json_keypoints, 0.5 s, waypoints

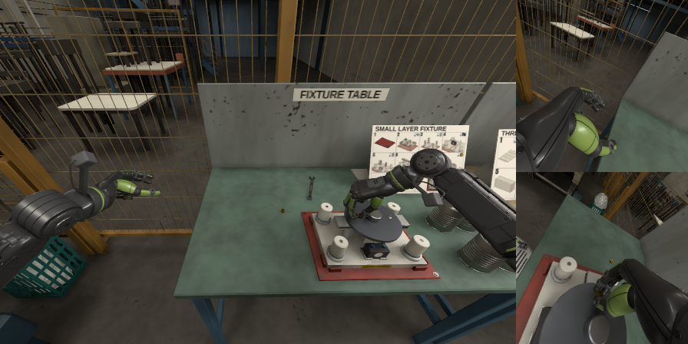R 490 -303 141, 0 -1 -100, 31 95 -1, 4, tips 15 37 124, 24 55 125, 6 56 125, -10 40 64, -21 39 58. L 518 304 233, 54 -61 -57, -74 -67 1, 63, tips 15 -8 124, 24 -86 126, 6 -86 125, -10 -40 66, -21 -39 59. Base. Camera 112 1 583, 80 0 -60, 0 -100 0
{"right": {"points": [490.0, -300.9, 260.6, 486.0, -313.9, 140.8, 493.3, -291.3, 140.5], "thumb": [15.3, 37.2, 123.9], "index": [24.1, 55.5, 125.4], "middle": [5.6, 56.5, 125.4], "ring": [-9.6, 40.2, 63.9], "little": [-21.2, 39.4, 58.2]}, "left": {"points": [452.2, 377.6, 301.5, 486.6, 276.4, 232.9, 548.5, 332.0, 232.4], "thumb": [14.9, -7.8, 124.2], "index": [24.0, -86.0, 125.7], "middle": [6.4, -85.9, 125.3], "ring": [-9.8, -40.2, 66.1], "little": [-21.2, -38.5, 59.1]}, "base": [0.0, 0.0, 0.000]}

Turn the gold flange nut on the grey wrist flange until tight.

{"right": {"points": [488.0, -300.3, 260.8, 478.8, -304.2, 140.8, 498.0, -298.8, 140.8], "thumb": [16.5, 53.8, 118.1], "index": [22.2, 47.2, 122.5], "middle": [5.7, 48.0, 121.9], "ring": [-9.5, 40.0, 58.3], "little": [-20.6, 39.5, 53.7]}, "left": {"points": [451.2, 377.0, 302.1, 485.5, 275.6, 233.6, 547.6, 331.5, 233.0], "thumb": [15.0, -8.1, 124.2], "index": [24.0, -86.2, 125.7], "middle": [6.4, -85.3, 125.3], "ring": [-9.9, -40.2, 66.0], "little": [-20.8, -38.6, 58.9]}, "base": [-0.1, -0.2, 0.000]}
